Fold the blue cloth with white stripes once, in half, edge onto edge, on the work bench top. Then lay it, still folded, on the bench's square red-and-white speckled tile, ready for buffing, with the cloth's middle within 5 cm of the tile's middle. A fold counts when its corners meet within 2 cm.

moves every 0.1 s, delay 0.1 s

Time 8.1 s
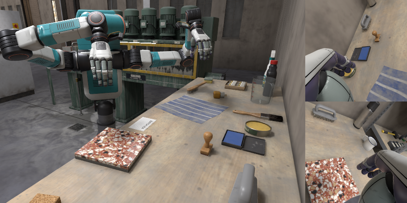C520 R458544433500600500527500404093t515490622i521603619m504605623r487605619l472601598e370515445 L555532506500600500473500596093t515510622i521397619m504395623r487394619l472398598e553544584

hold
R500499500
R500496501
R500493501e500494501 Le498496505
R499490501e499491501 Le497493508
R499487501e499488502 L499500501e496492510
R500486500e500487502 Le496492511
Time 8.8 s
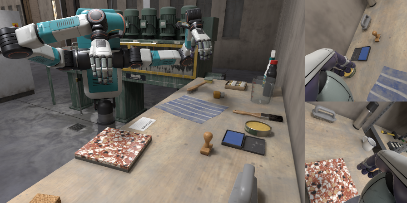C520 R458540433500600500527500404093t515490622i521603619m504605623r487605619l472601598e370511446 L555532506500600500473500596093t515510622i521397619m504395623r487394619l472398598e552542587

R500484500e500485502 L500501500e495490511
R500482501e499482503 Le495488512
R499481501e499481503 Le495488512
R500480500e499480503 Le494487512
R500478500e500479503 Le494485513
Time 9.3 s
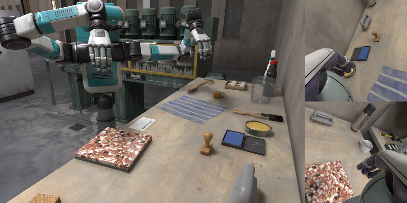C520 R458531433500600500527500404093t515490622i521603619m504605623r487605619l472601598e370501448 L555532506500600500473500596093t515510622i521397619m504395623r487394619l472398598e549535593

R500479501e500480503 Le494486512
R500479500e500481502 Le495487510
R500480499e499480502 Le494486510
R500481500e499480502 Le494484511
R499483501e499482502 Le495485510
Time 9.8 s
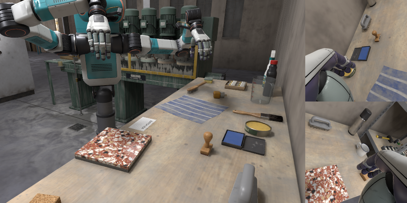C520 R458519433500600500528500404093t515490622i521603619m504605623r487605619l472601598e370490449 L555532506500600500473500596093t515510622i521397619m504395623r487394619l472398598e546527599

R499485500e499485501 Le496488508
R500487499e500488501 L500499501e497490506
R500489500e500490501 L500498501e497491505
R500492501e500492501 Le498494503
R500494500
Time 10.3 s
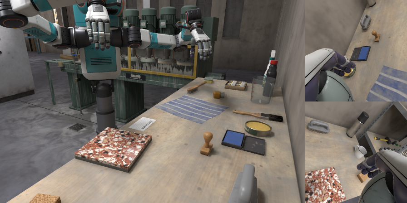C520 R458512433500600500528500404093t515490622i521603619m504605623r487605619l472601598e370483449 L555532506500600500473500596093t515510622i521397619m504395623r487394619l472398598e544521602

hold
hold
hold
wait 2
Li501500500r500507502l500501501
Li502500500m501500500r500531502l501516506
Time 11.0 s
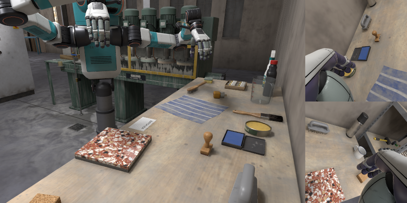C520 R458511433500600500527500404093t515490622i521603619m504605623r487605619l472601598e370483450 L555532506500600500473500596093t515510622i521397619m504395623r487395619l472399598e544521602

Lm502500500r502561485l505545503
Lr503564461l508561485
Li501500500r502543457l508550470
Lr502516471l505526473
Lr501503489l503509483
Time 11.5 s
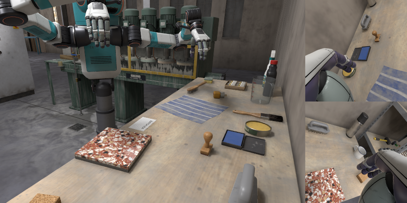C520 R458511433500600500527500404093t515490622i521603619m504605623r487605619l472601598e370483450 L555532506500600500473500596093t515510622i524397619m506395623r490467584l479463584e544521602

Lr501501497l502503492
R493501501 L500503505500499500500t500496500i500503501m500503500l502501494
R481503502 L500510514500496500500t500493500i500506502m500507500r500500499e490513512
R468505502 L500515522500494500500t500490500i500509503m500510500e485524514
R457506503 L500517526500493500500t500489500i500508502m500511500l501500500e482532514
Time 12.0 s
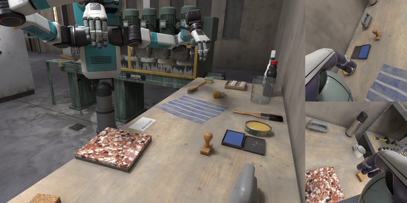C520 R453512433500600500527500404093t515490622i521603619m504605623r487605619l472601598e362484450 L556535510500600500469500595090t515505622i524401620m506400623r491469578l481467571e540527606

R452508503 L500519527500493500500t500489500i500509502m500511500e479537513
R450509503 L501519527500492500500t500489500i500509501m500511500e477539510
R449509503 L501519527500492500500t500490500i500510501m500511500e476534509
R448509503 L500519527501493500500t500492500i500511500m500511500e474526513
R448509503 L500519527501493500500t500494500i500511500m500512500e472519516
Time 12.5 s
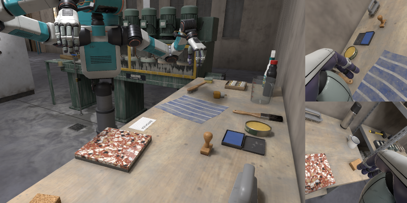C520 R426517435501600500528500404093t515490622i521603619m504605623r487605619l472601598e335491458 L556546524500600499456500590058t515489622i524415623m506417623r491469578l482468571e527545613

R448508503 L501519527500492500500t500495500i500511500m501507500e470516517
R449509503 L501520528500492500500t500495500i500505500m501505500
R449509503 L501520527501493500500t500494500i500504500m500503500
R449509503 L501521526501494500500t500503500i500501500m500501500
R449509503 L501521525500494499500t500496499i499506500m500506499r500500498l501500499
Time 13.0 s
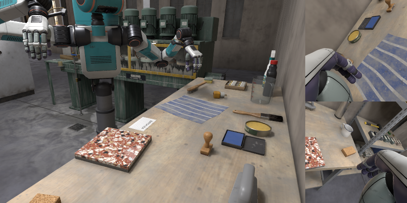C520 R397523436500600500528500404093t515490622i521603619m504605623r487605619l472601598e310500478 L556557539500600500444500583038t515481622i524427623m506427623r491469578l482468571e510554621

R450509503 L501522525500494499500t500500499i500501500m500501500r500500499l501500500
R452508503 L501523525500494500500t500495500
R459507502 L501524524500494500500t500495500i500501500m500501500
R468505502 L501524523500494500500t501487497i499507499m500506498r500501497l501501498
R480503501 L501524522501495500500t500499500i500499500m500499500r500500501l500500501
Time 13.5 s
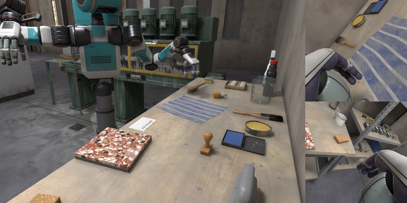C520 R372527437500600500528500404093t515490622i521603619m504605623r487605619l472601598e296506501 L557570553500600500435500576032t515477622i523430623m506430623r491469578l482468570e491560625

R492501500 L501524522501495500500r500500501l500500501
L501523521500495500500
R500500500 L500520518500496500500
L500513513
L500506506500499500500
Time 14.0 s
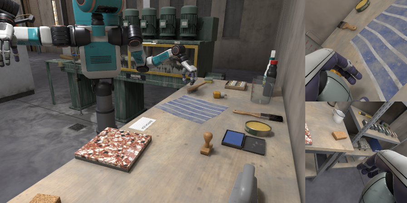C520 R368528438500600500527500404093t515490622i521603619m504605623r487605619l472601598e295507503 L557582563500600500428500570033t515477622i523428623m506428623r491469578l481468571e479563625

hold
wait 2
L500499500
hold
L501499500
hold
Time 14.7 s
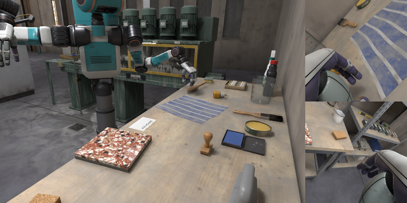C520 R368528438500600500527500404093t515490622i521603619m504605623r487605619l472601598e295507503 L557583564500600500428500570033t515477622i523428623m506428623r491469578l481468571e478563625

L500499500
hold
hold
L497508494t500498500i500502500m500502500
L494516488t500497500m500501500r500500499
L493522484t501488497i500506499m500506498r500501497l501500498
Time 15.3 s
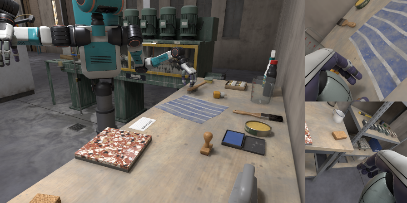C520 R369528438500600500527500404093t515490622i521603619m504605623r487605619l472601598e295507503 L556586561500600500428500570031t515475622i523429623m506429623r491469578l481468571e477565624

L493525484t500498500i500502500m500502500r500500499l501499500
L495522489500501500500t500493498i500504499m500504499r500500499l501500499
L498518495t499504501i500498500m500499501r500500501l500500501
L499515498i500499500l500500501
L499512500
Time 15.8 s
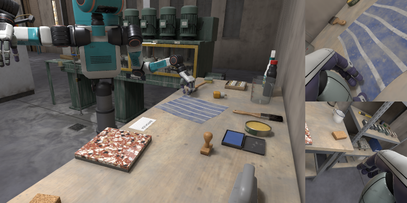C520 R369528438500600500527500404093t515490622i521603619m504605623r487605619l472601598e295507503 L554597556500600500429500570024t515471621i524432622m506432622r492469578l482468570e474570620

L500507500t500502501
hold
hold
L501501500t500499500i500499500m500501500
L502501499t500496500i500503500m500504500
L503501498i500506500
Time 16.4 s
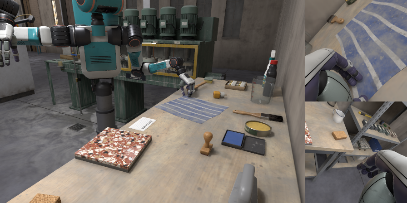C520 R368528438500600500527500404093t515490622i521603619m504605623r487605619l472601598e295507503 L554599556500600500429500570025t515472622i524431623m506434622r492469578l482468570e474570619

L503501498t500496500i500503500m500504500
L503501498t500496500i500503500m500504500
L503501498i500503500m500504500
L503501497t500496500m500504500
L503501497t500496500i500504499m500504500
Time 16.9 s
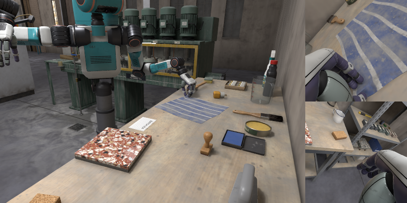C520 R368528438500600500527500404093t515490622i521603619m504605623r487605619l472601598e295507503 L556599555500600500429500570013t515467622i524438623m506440622r492469578l482468570e476571619

Li500504499m500504500
L500500500t500496500
Li500500501m500504500
L501499500t500496500
L503491498t500496500m500504500
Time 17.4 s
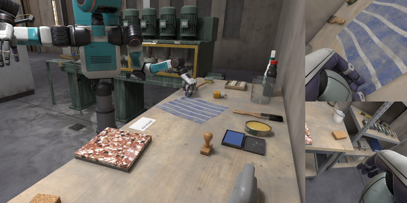C520 R368528438500600500527500404093t515490622i521603619m504605623r487605619l472601598e295507503 L556599554500600500429500570005t515463622i524440622m506446622r492469578l482468570e476571618

L505481495t500496500i500503499m500504500
L509475491t500496500i500504499m500504500
L513474487t500495500i500503499m500505500
L518476482i500498501m500505500
L521478480t500494499
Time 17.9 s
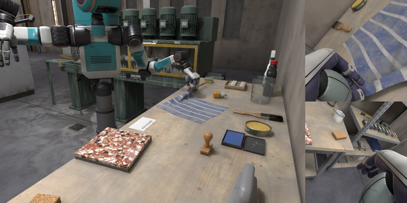C520 R368528438500600500527500404093t515490622i521603619m504605623r487605619l472601598e295507503 L562587548500600500429500570000t515460623i524443622m507448624r492469578l482468570e490569617

L519481481t500492499
L515486486t500497498i500502499
L508492492i500504499
Lt499497498i500502500
Lt499497499i500498501
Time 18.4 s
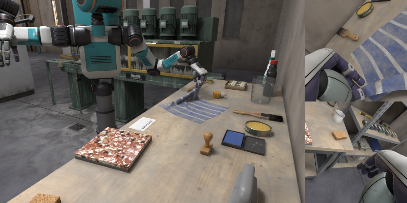C520 R369528438500600500527500404093t515490622i521603619m504605623r487605619l472601598e295507503 L569580542500600500429500570000t516461623i524444621m507449625r492469578l482468570e502567614

Lt499497499i500498500
Li500502499
Li500503499
L500501501i500498501
hold
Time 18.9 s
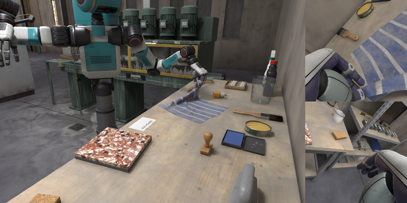C520 R368528438500600500527500404093t515490622i521603619m504605623r487605619l472601598e295507503 L569581542500600500429500570000t516461623i524444621m507449625r492469578l482468570e502567614

hold
Li500501500
Li500504499
Li500505499
L505501495i500504499
L514502487i500504499
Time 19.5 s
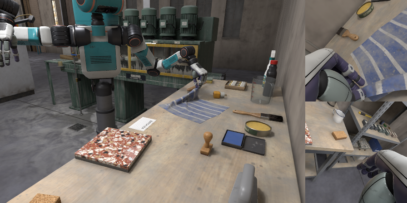C520 R368528438500600500527500404093t515490622i521603619m504605623r487605619l472601598e295507503 L569581541500600500429500570000t516461623i524445621m507449625r492469578l482468570e503567614

L523504479500501500500i500504499
L530505473i500504499
L533505471m499504498
L533505470500501499500t500490496i499502499m499507496r500500498l501500499
L531508471t501484494i498504499m498510495r500501496l502501497
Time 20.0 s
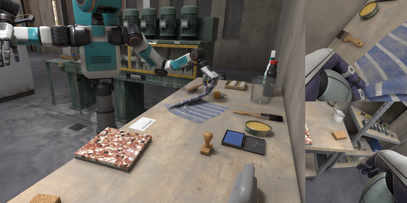C520 R369528438500600500527500404093t515490622i521603619m504605623r487605619l472601598e295507503 L585584527500600501430499571000t516461623i524450620m507449624r492469578l482468570e520565603

L528512474499501499500t501481492i498505498m498511494l502501496
L524517477r500501496l502501496
L520520480r500501496l502501496
L515520484r500501496l501501496
L510518489r500501496l501501496
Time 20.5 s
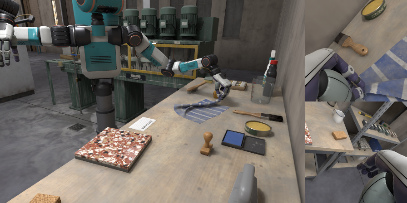C520 R369528438500600500527500404093t515490622i521603619m504605623r487605619l472601598e295507503 L598593515500600500430500572000t516457622i523449620m504451623r492471573l483470564e529564593

L505513495t501488495i499503499m501508496l501500499
L501506499500500500500t500501498i501494502m502496499r500499502l500499502
Lt499515500i501485503m501482500r499498505l499498506
Lt498520501i501481503m501479500r499498506l499498506
Lt499519501i500486502m500482500r500499503l499499504
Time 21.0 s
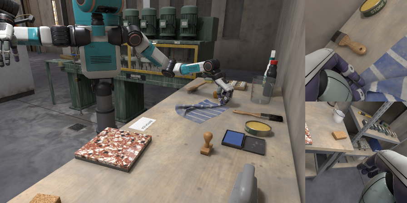C520 R369528438500600500527500404093t515490622i521603619m504605623r487605619l472601598e295507503 L599597514500600500430500572016t515468622i524436623m506437624r491469576l483469566e529564591

Lt500509500i500492500r500499502l500499502
Ll500499502
Lr500500501l500499503
hold
hold
L500499500
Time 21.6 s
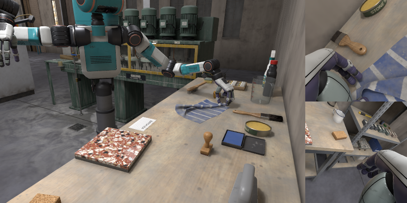C520 R369528438500600500527500404093t515490622i521603619m504605623r487605619l472601598e295507503 L599596514500600500430500572033t515477622i524428623m506428623r491469579l482468570e529564591

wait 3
L499493499
L497481497
L492472497500502500500
L484468497500505500500
L473474498500509500500
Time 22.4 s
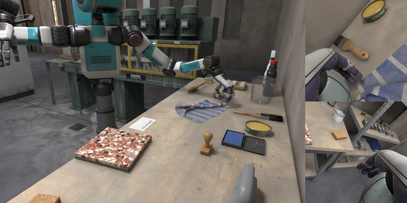C520 R369528438500600500527500404093t515490622i521603619m504605623r487605619l472601598e295507503 L596588513500600500432500573033t515477622i524428623m506428623r491469579l482468570e531562592

L462487501500514500500
L455496503500517501500
L454499503500518501500
L454499503500518501500
L454500503500518501500
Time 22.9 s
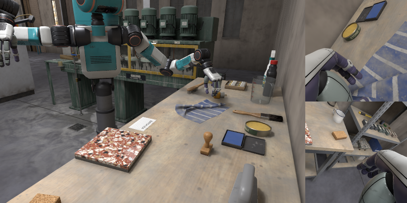C520 R369528438500600500527500404093t515490622i521603619m504605623r487605619l472601598e295507503 L572582513500600500458500591033t515477622i524428623m506428623r491469579l482468570e523564600

L453499502500518501500
L453499502500518501500
L455499503500517500500
L457500503500517500500
L463500502500515501500
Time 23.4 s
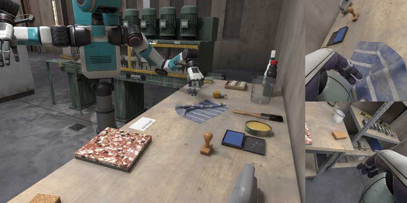C520 R368528438500600500527500404093t515490622i521603619m504605623r487605619l472601598e295507503 L549582514501600500487500599033t515477622i524428623m506428623r491469579l482468570e515565607

L471499501500511501500
L482500501500507501500
L492500501
hold
hold
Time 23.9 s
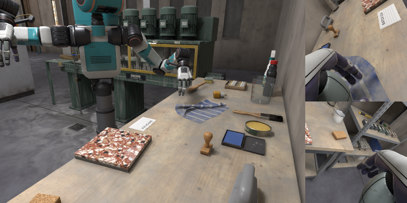C520 R369528438500600500527500404093t515490622i521603619m504605623r487605619l472601598e295507503 L538582515500600500501500600033t515477622i524428623m506428623r491469579l482468570e514565609

hold
L499509500500503500500t500497500i499503500m500503500
L498520501500505500500t500495499m500503499r500500499
L497526502500506500500t500499500i500502500m500502500
L497527502500506500500t500499500i500502500m500501500
L498524501500504500500t500494499i500504499m500503499r500501497l500500499
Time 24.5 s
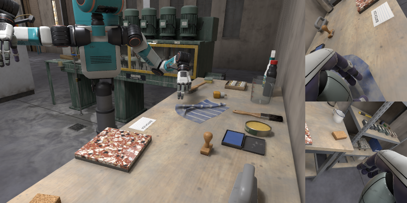C520 R368528438500600500527500404093t515490622i521603619m504605623r487605619l472601598e295507503 L537590515500600500509500600028t515474621i524431623m506431623r491468578l482468570e510566610

L499518500500502500500t500501500i500501500m501500500r500500499l500500501
L500514500t500501500i500499500l500500501
L500511500t500501501i500499501m500500501
L500506499t500497501i500503500m500504500
L499502498i500506500m500505500
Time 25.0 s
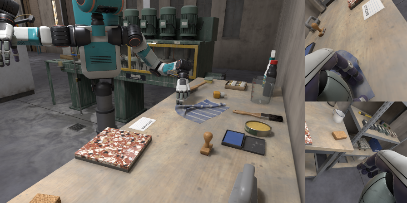C520 R368528438500600500527500404093t515490622i521603619m504605623r487605619l472601598e295507503 L537599515500600500512500599026t515473622i524432623m506432623r491468578l482468570e508567610

L499501497t500495500i500507499m500505500
L500502496t500494500m500505500
L500502496t500494499i500504499m500505500
L499502497t500494499i500503499m500505500
L499502496t500494499m500505500
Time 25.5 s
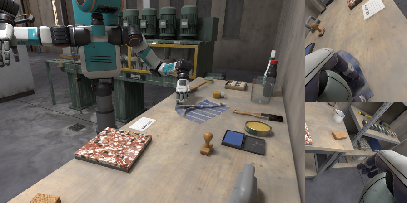C520 R368528438500600500527500404093t515490622i521603619m504605623r487605619l472601598e295507503 L537599514500600500512500599014t515470622i524441622m506440623r491468578l482468570e509568609

L500501496i500499500m500505500
L500501498t500496500m500504500
Lt500496500m500504500
Lt500495500m500505500
L500499499t500495500i500496501
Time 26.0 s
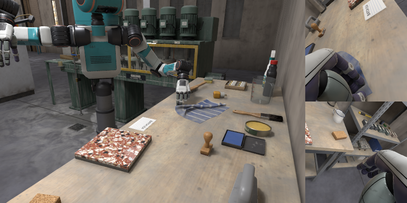C520 R368528438500600500527500404093t515490622i521603619m504605623r487605619l472601598e295507503 L537599512500600500512500599006t515465622i524440622m506447623r491468578l482468570e510568608

L503491495500497500500t500494500i500495501m500505500
L506482491500494500500t500494500
L508478487500491500500t500494499
L510479484500488500500t500492499
L511482482500486500500t500492499
